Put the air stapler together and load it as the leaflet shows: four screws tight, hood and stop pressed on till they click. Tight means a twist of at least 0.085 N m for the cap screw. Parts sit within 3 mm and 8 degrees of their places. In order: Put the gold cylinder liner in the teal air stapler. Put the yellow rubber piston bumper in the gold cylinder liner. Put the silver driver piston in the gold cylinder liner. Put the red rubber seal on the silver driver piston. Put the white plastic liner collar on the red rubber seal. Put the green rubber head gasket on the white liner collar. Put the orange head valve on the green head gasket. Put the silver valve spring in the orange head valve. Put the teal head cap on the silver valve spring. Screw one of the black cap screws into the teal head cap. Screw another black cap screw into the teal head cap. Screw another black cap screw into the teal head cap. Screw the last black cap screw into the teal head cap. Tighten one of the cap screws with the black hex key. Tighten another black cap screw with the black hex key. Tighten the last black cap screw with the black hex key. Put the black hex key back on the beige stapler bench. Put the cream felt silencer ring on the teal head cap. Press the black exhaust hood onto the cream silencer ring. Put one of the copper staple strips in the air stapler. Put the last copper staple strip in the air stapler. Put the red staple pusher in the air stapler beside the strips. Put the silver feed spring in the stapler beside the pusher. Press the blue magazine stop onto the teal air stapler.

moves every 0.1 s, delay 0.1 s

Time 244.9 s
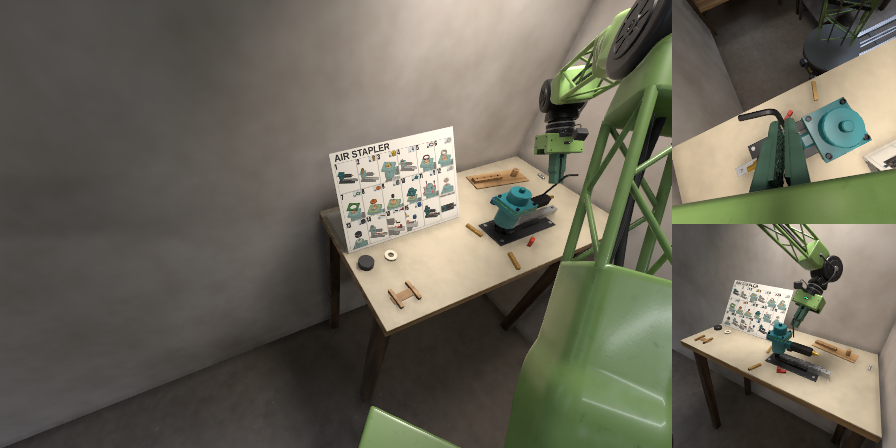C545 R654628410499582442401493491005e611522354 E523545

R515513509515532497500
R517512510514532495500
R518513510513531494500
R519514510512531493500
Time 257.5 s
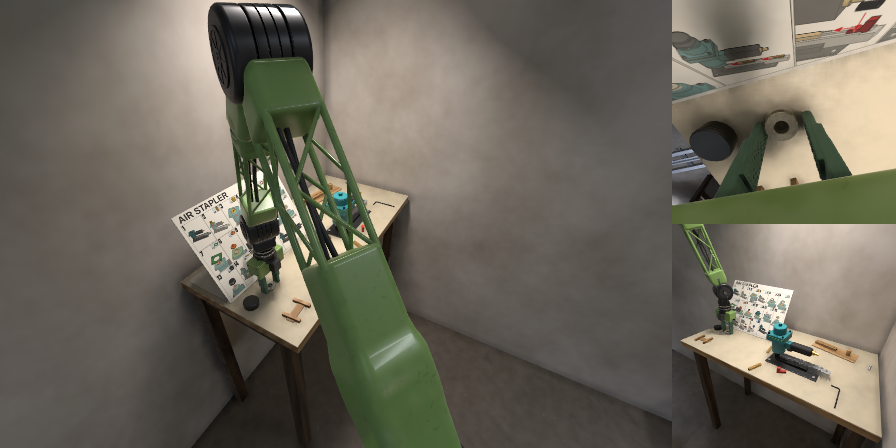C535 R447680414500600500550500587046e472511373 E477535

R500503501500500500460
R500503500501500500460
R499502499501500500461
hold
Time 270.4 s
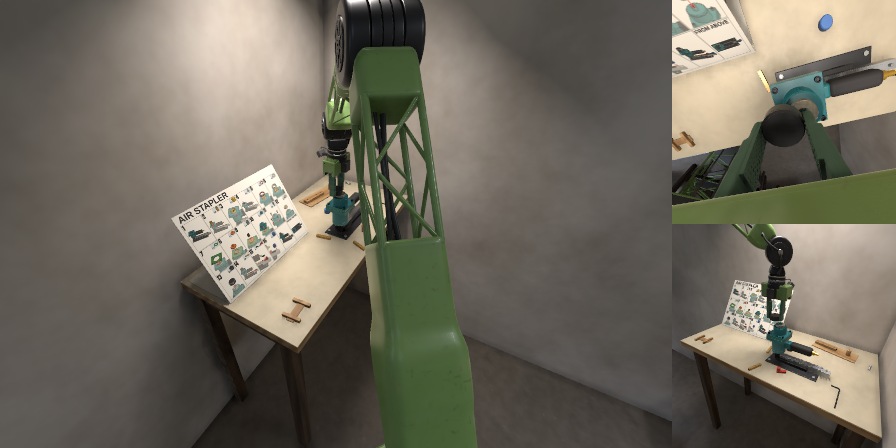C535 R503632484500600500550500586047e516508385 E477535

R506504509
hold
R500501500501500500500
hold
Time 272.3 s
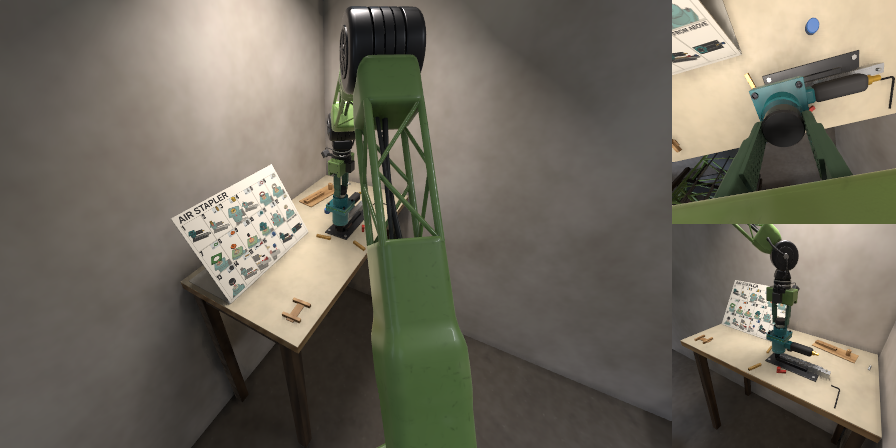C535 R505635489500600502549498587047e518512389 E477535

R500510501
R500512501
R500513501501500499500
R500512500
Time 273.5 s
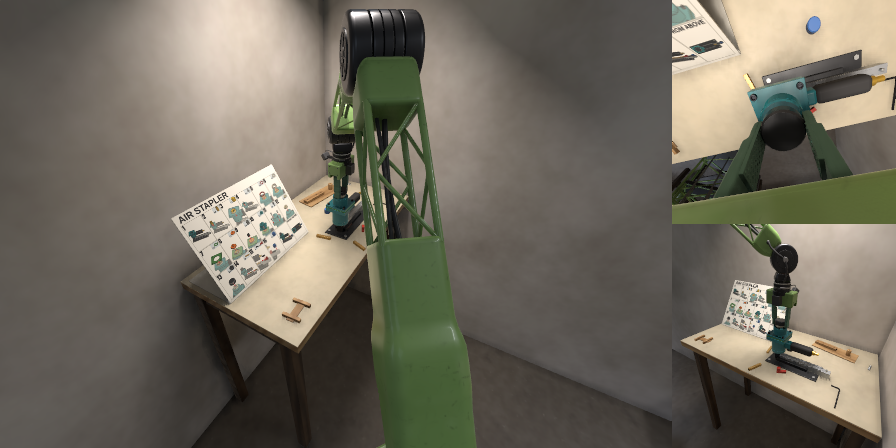C535 R505637489500600502549498587047e518513390 E477535

R500501500
R500500500
hold
hold
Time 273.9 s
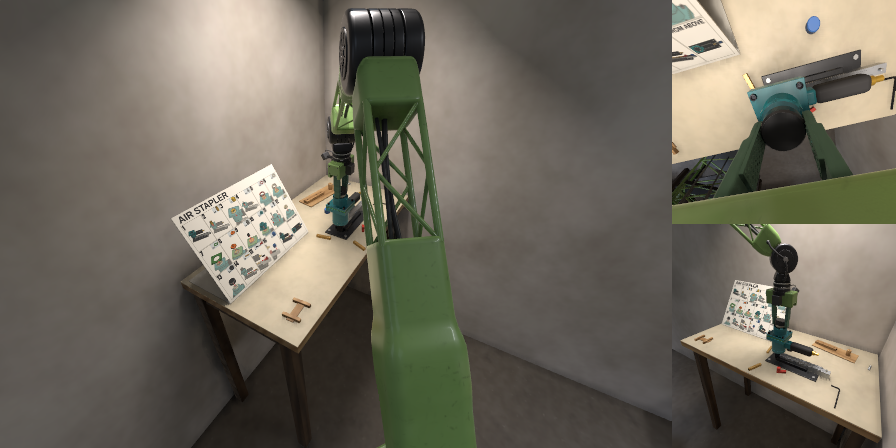C535 R505636488500600503549498587047e518512389 E477535

hold
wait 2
R500498501
R500496501
R500493500
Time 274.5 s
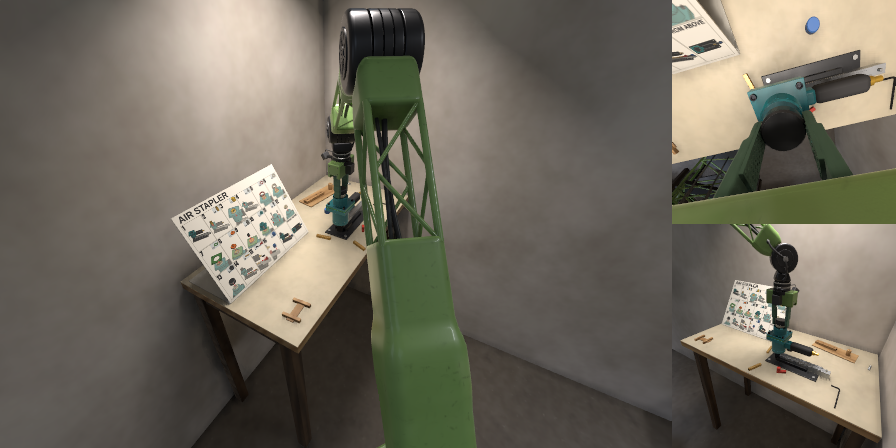C535 R505636489500600503549498587047e518512389 E477535

R500493499
R500493499
R500495500
hold
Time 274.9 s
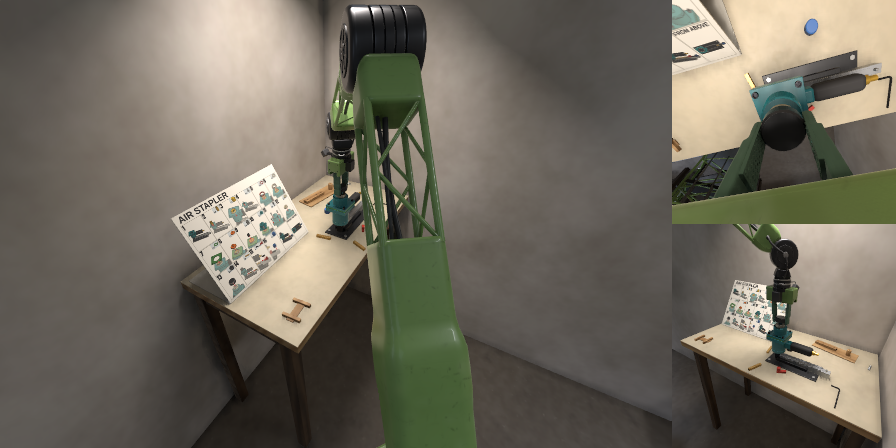C535 R505633489500600503549498587047e518511388 E477535

hold
hold
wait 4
R500502500502500502500
R500505500504500504500
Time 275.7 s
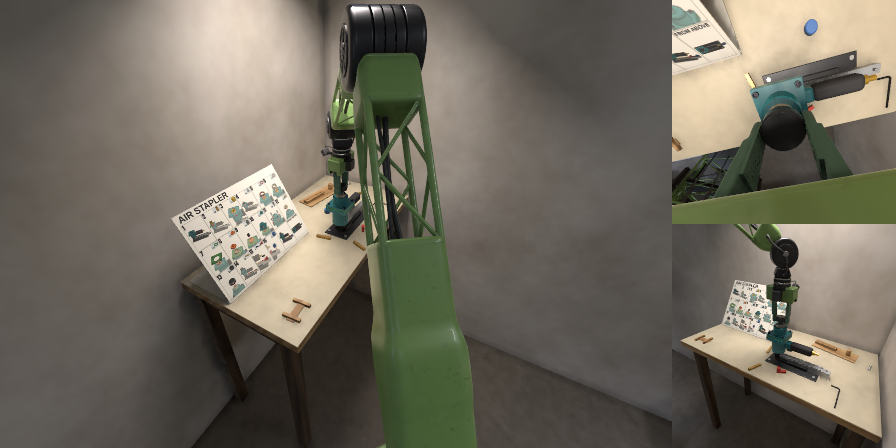C535 R505633489500600503549497587047e518511388 E477535

R500506500505500504500
R499505501505500504500
R499504500
hold
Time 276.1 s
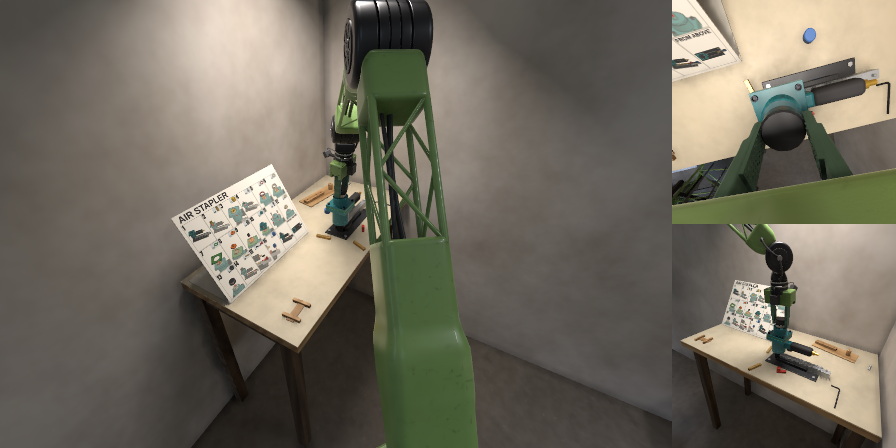C535 R505635489494599510550494587047e520509387 E477535

hold
hold
hold
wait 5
R500500500501499500500
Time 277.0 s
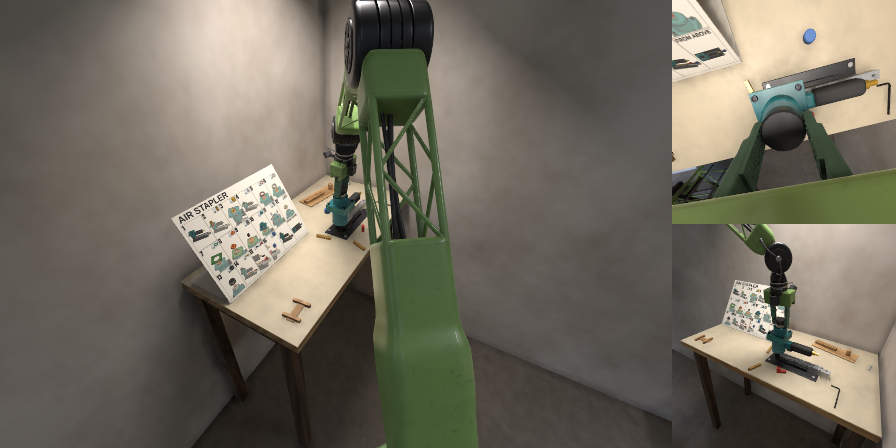C535 R505635489494599510550494587047e520509386 E477535

hold
R499500500500500500500
hold
hold
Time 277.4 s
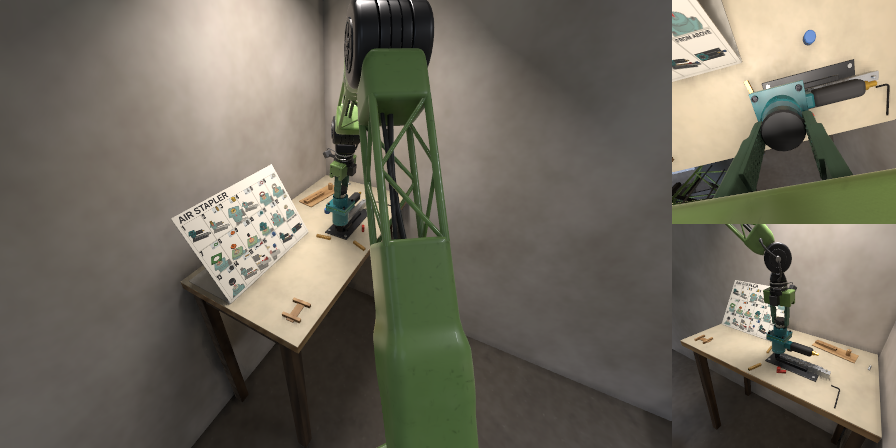C535 R505636489494599510549494587047e520509386 E477535

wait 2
R501501500
R501501500501500500500
R500500500
R499499499
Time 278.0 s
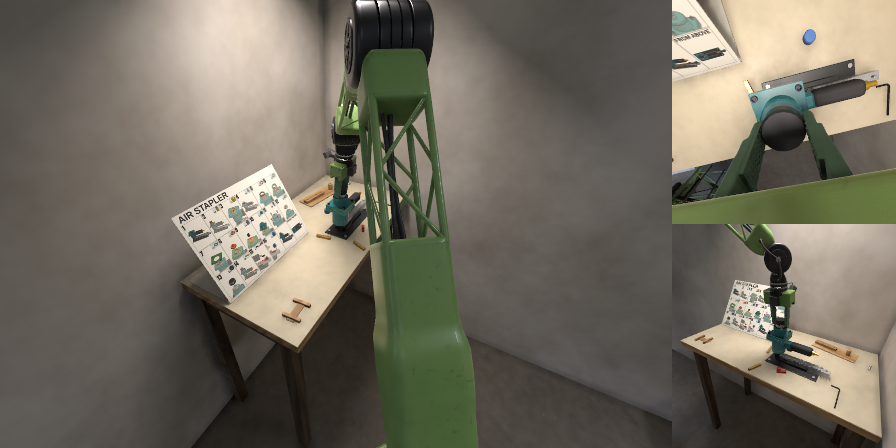C535 R505636489494599511549494587047e520509386 E477535

hold
hold
hold
R500502500
R500503500
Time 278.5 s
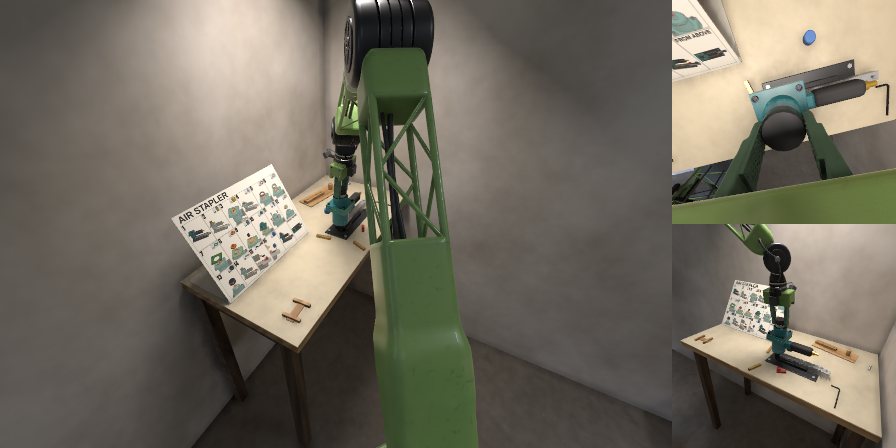C535 R505636489494599511549493587047e520509386 E477535

R500504501
R500503501
R500502500501500500500
R500502500
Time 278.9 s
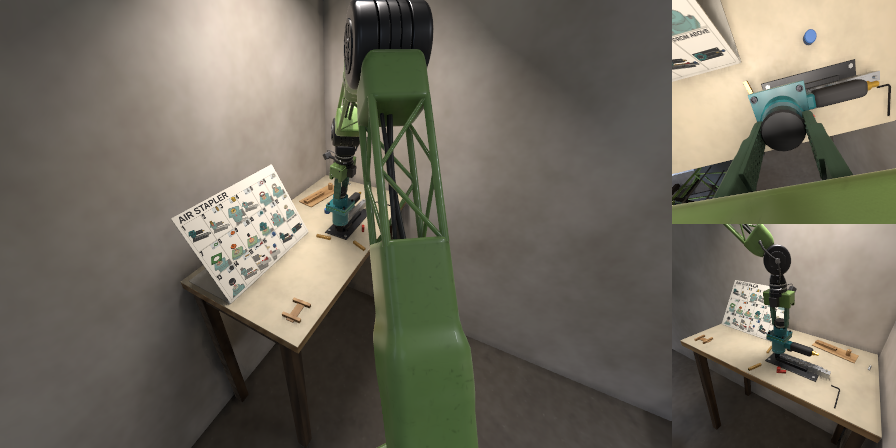C535 R505637489494599511549493587047e520510387 E477535

hold
hold
hold
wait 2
R500502500500500500515
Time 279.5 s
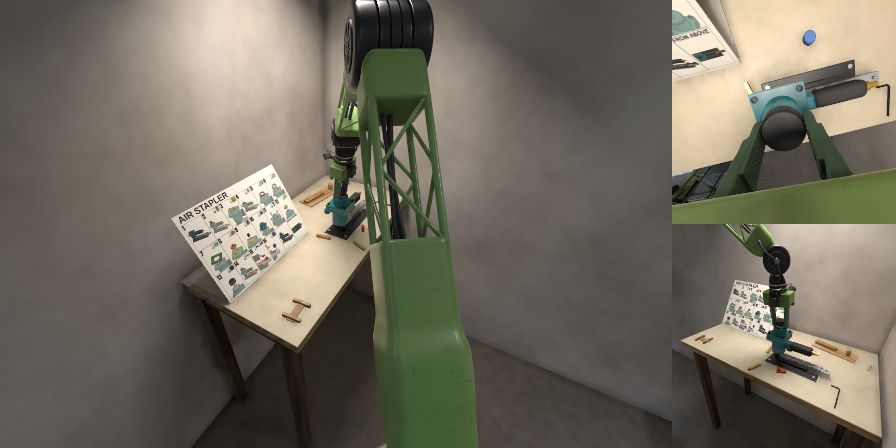C535 R505637489494599512549493587047e520509386 E477535

R500502500500500500507
hold
hold
R500502501499500499500
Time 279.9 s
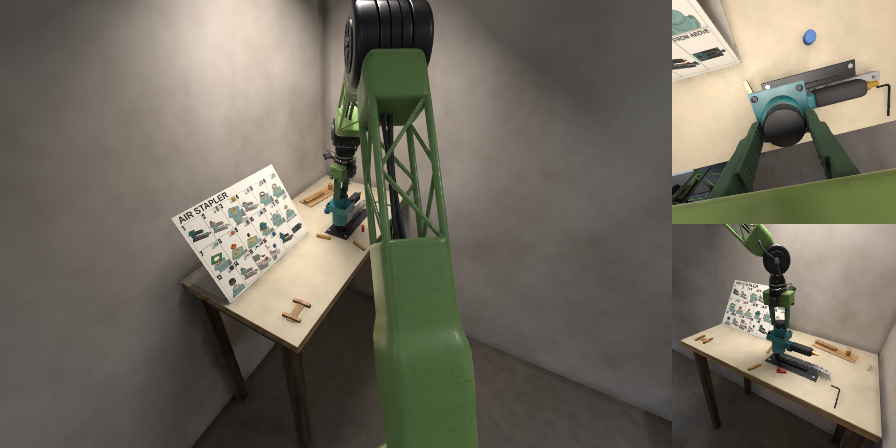C535 R505637489494599511549493587054e520509386 E477535

R500501501498501498500
R500500501496501497500
R500499500495500497500
R500498500495500497500
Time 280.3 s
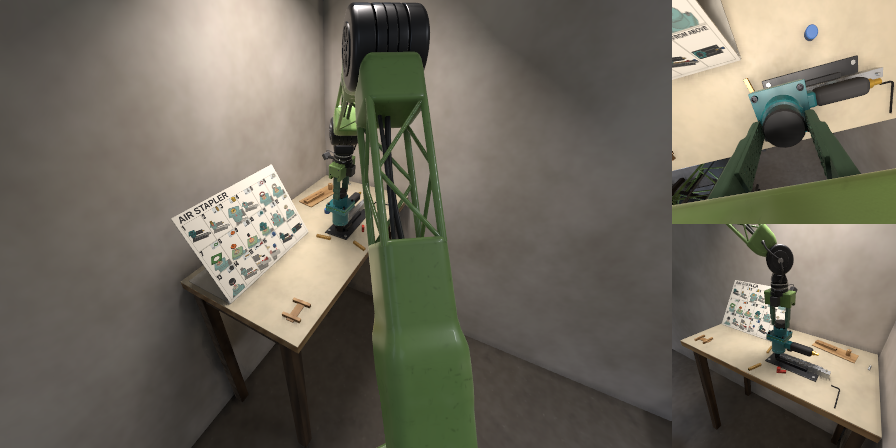C535 R505637489497600507549496587054e519511388 E477535

R500497500495500497500
R500498500496500498500
hold
hold
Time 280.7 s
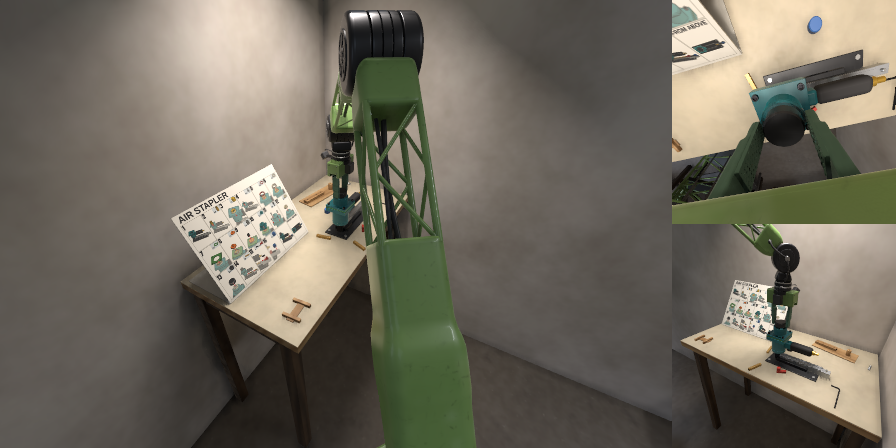C535 R505636488500600500549500587054e517513390 E477535

hold
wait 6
R500500500500500500460
R500500500500500500460
R500500500500500500460
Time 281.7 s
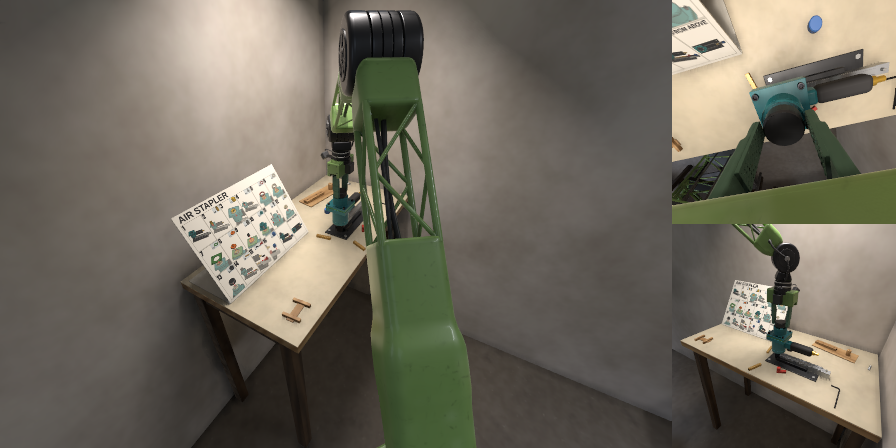C535 R505636488500600500549500587053e517513390 E477535

R500500500500500500460
R500500500500500500490
R500500500500500500490
R500501500500500500490
R500503500
R500504500
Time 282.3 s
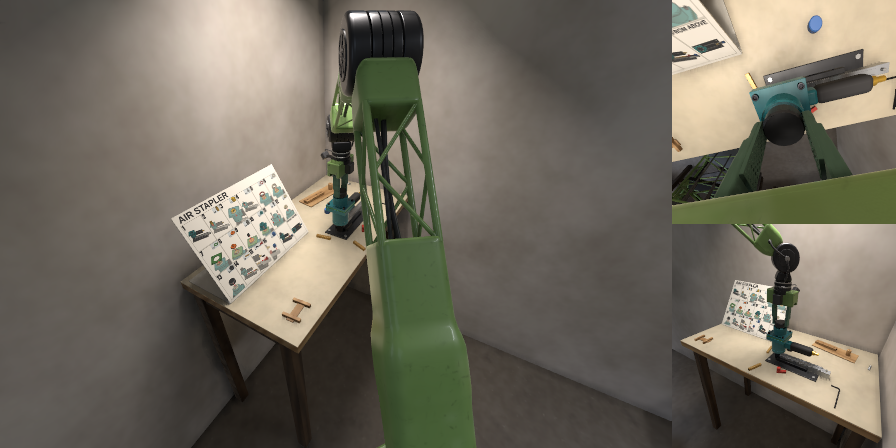C535 R505636489500600500549500587046e517513390 E477535

R500506500
R500506500
hold
hold
hold
hold
hold
R500505500
R500503500
R500501500
R500500500
R500499500
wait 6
R500498500
hold
hold
R500498500500500500514
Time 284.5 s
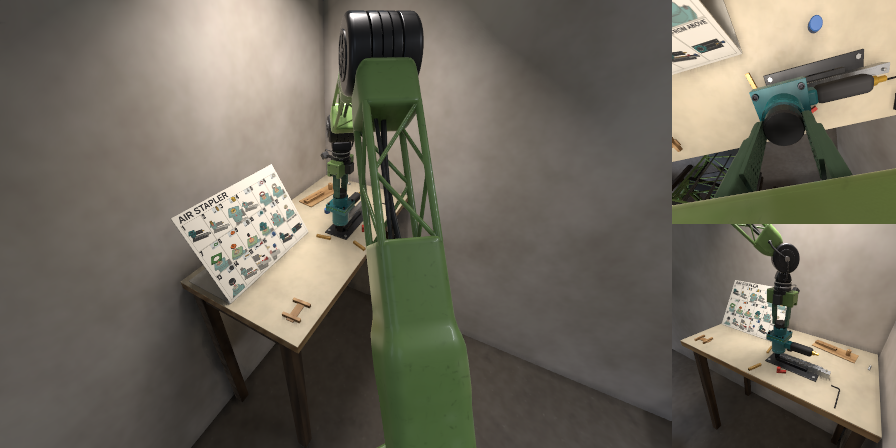C535 R505636488500600500549500587046e517513390 E477535

R500498500500500500508
hold
hold
hold
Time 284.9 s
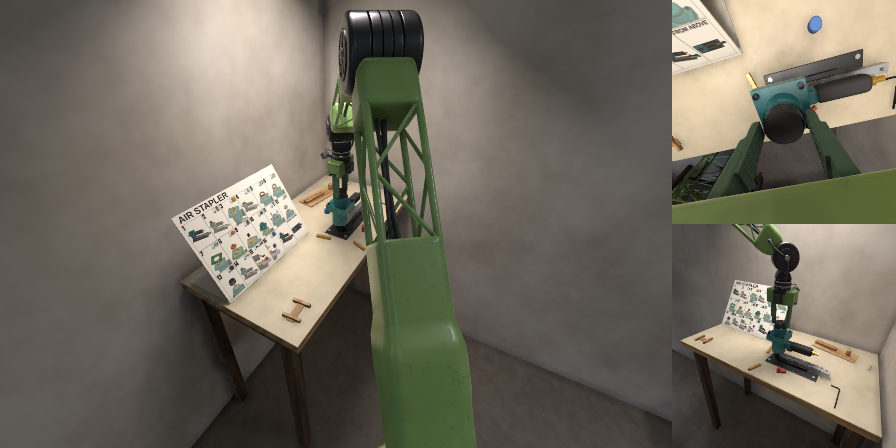C535 R505636488500600500549500587054e518513390 E477535

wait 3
R500501500
hold
R500501500
hold
hold
R500497500
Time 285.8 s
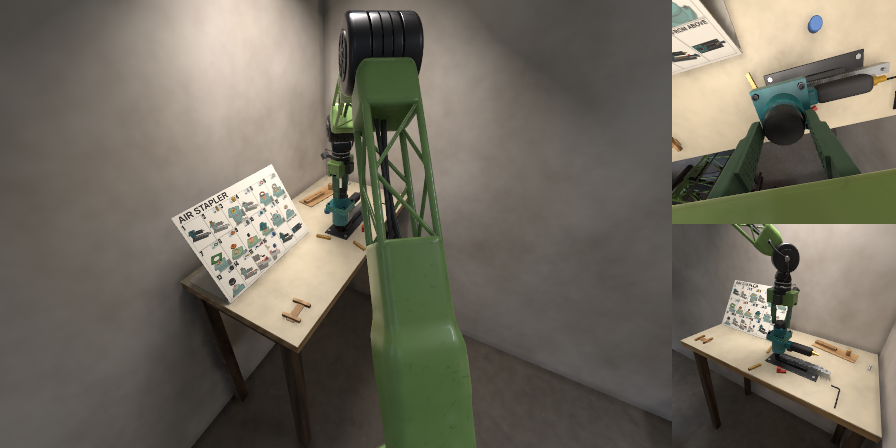C535 R505636488500600500549500587054e517513390 E477535

R500492500
R500486500
R500482500
R500483500
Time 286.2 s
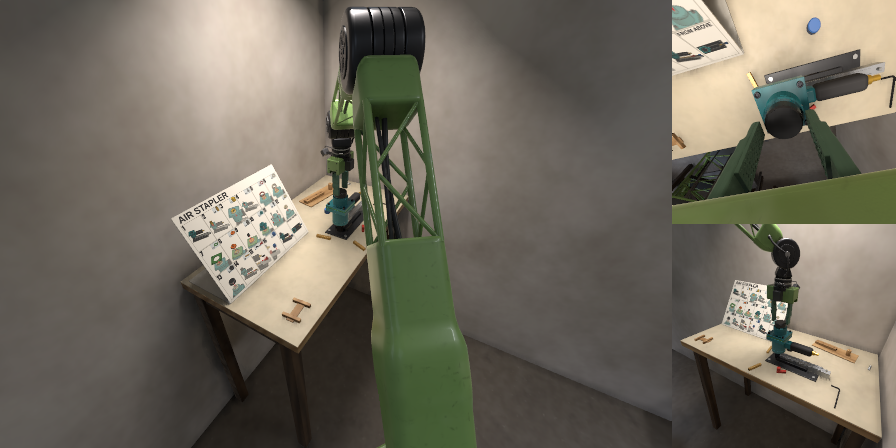C535 R505632488500600500549500587054e518512389 E477535

R500487500
R500493500
hold
hold
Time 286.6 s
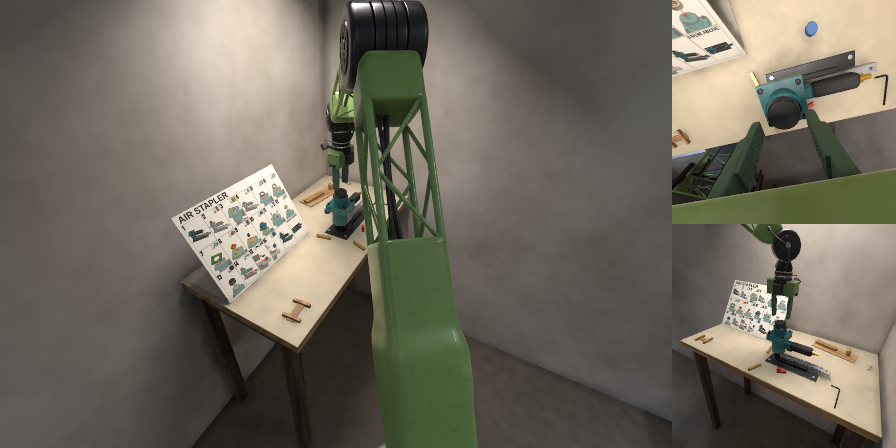C535 R505627488500600500549500587054e518510387 E477535

hold
B503496497
B510487488
B520474477
B528464467
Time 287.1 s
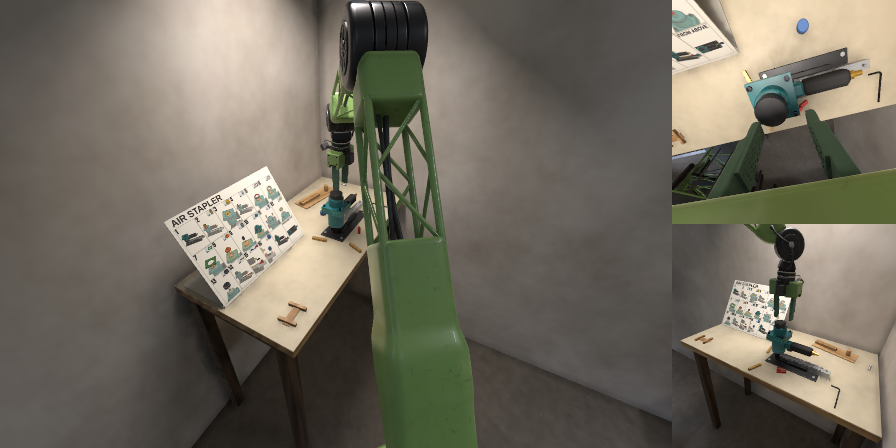C535 R505627488500600501549499587054e516510385 E477535

B533459462
B534461463
B530468468
B521478477
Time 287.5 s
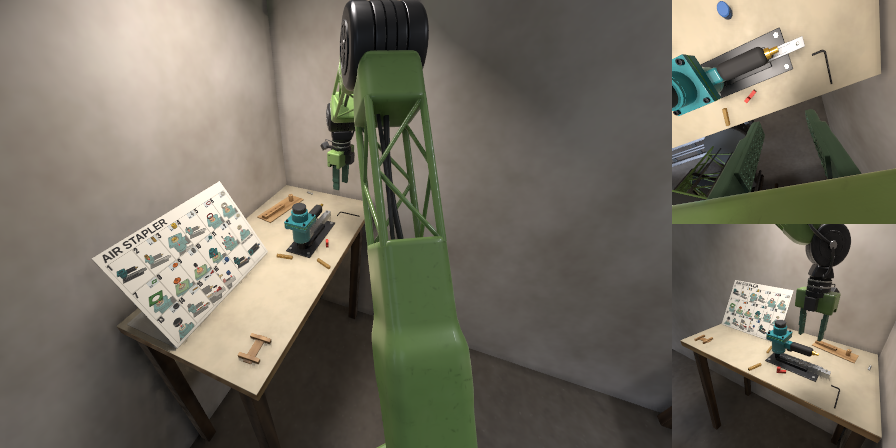C535 R505627488500600500549500587054e515510384 E477535

B509491489
hold
hold
hold
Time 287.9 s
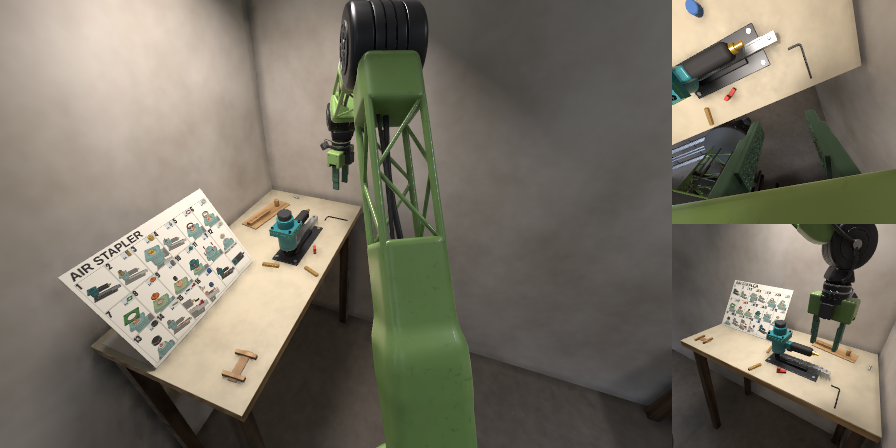C535 R505627488500600500549500587054e518510387 E477535

hold
hold
hold
R497500498500495500500
R493500495500489500473
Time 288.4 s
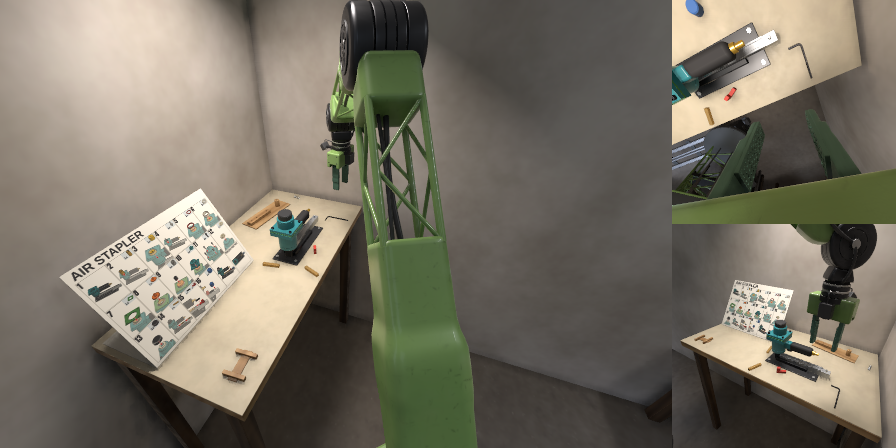C535 R505627488500600500549500587054e518510387 E477535

R486500490500481500500
R481500486500473500500
R478500483500468500500
R477500483500467501500
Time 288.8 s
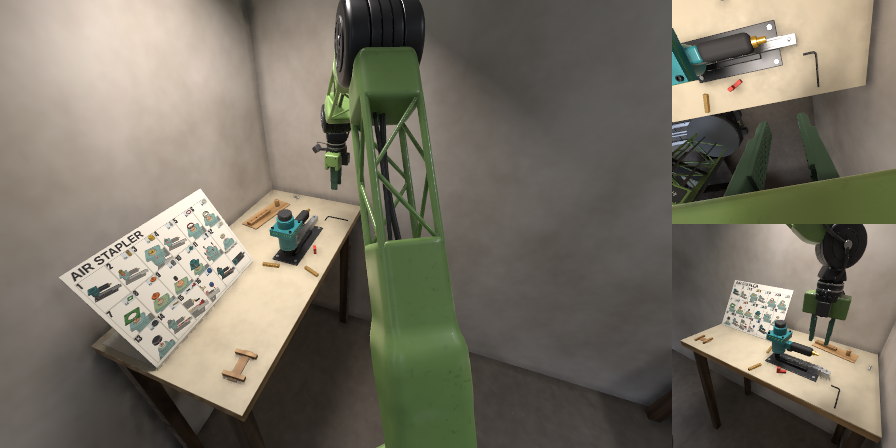C535 R500627485500600500524500597028e515508384 E477535

R477500483500466501500
R476500483500466501500
R477500482499466500500
R477500483499466500500
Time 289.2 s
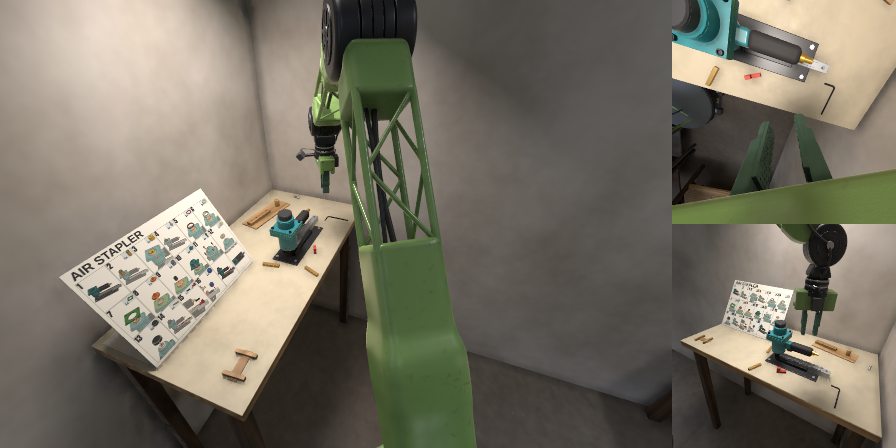C535 R490627477499600500475499597027e511505380 E477535

R476500483499465501500
R477499482499465501500
R477500482499466501500
R477500482499466501500
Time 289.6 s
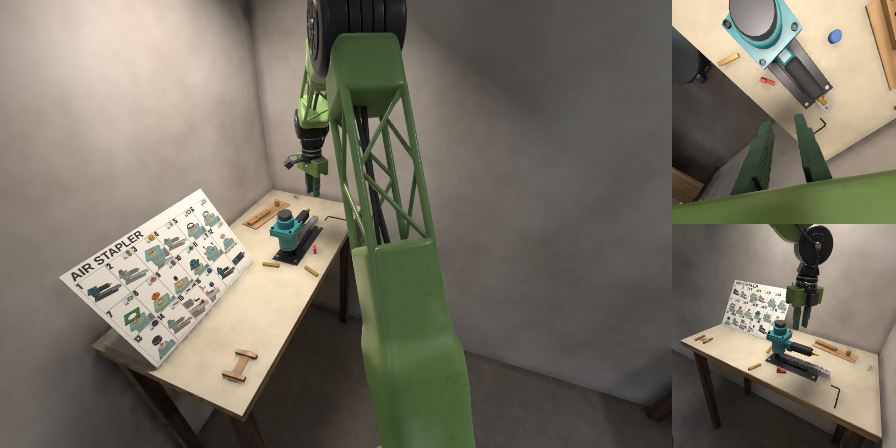C535 R480627470499600499430500571027e505503376 E477535

R477500483499466501500
R477500483499466500500
R477500482498466500500
R477500482498466500500
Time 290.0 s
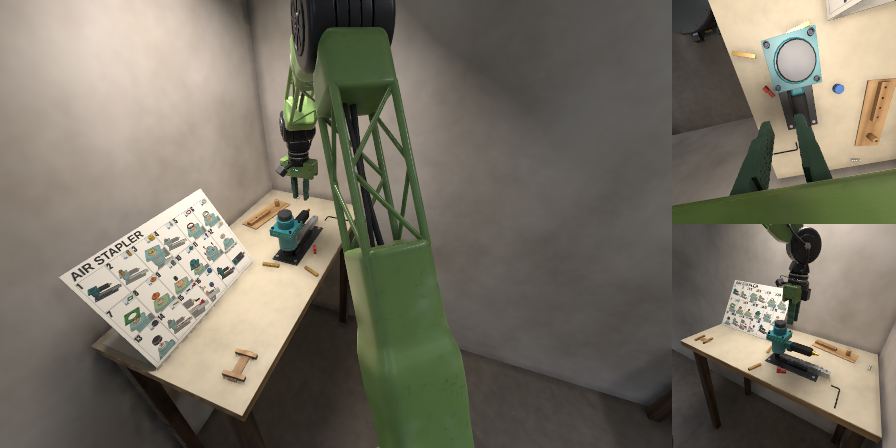C535 R470627462499600497404500528027e500501372 E477535

R478500482498466500500
R478500482498466500500
R477501483498466500500
R478502483498466499500
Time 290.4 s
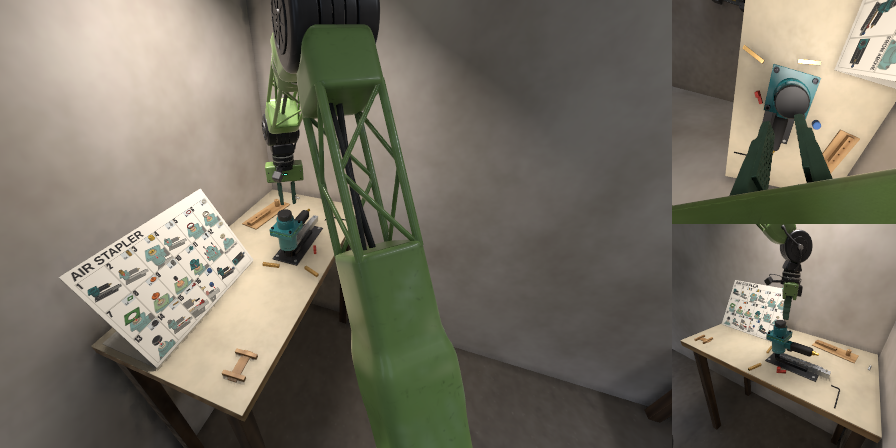C535 R460628455502600494403500478027e495501369 E477535

R478503483498466499500
R478504483498466499500
R478509483498466498500
R479517484498467498500
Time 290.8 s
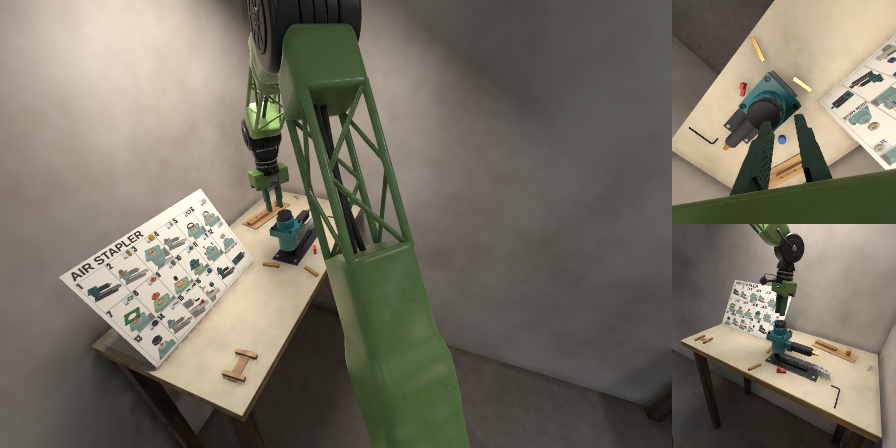C535 R450629447506600494426500433027e488500366 E477535

R480531486499469498500
R482543487499473499500
R485553489499477499500
R489555492500482499500
